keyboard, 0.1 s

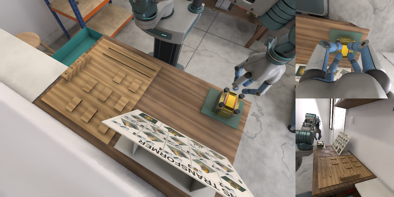R 373 473 279, 0 100 0, 39 0 -92, 26, tips 0 -22 158, 23 0 157, 0 23 158, -23 0 157. Base. Camera 617, 1 91 42, 100 -1 0

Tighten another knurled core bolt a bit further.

> d2 s1 q9 x1
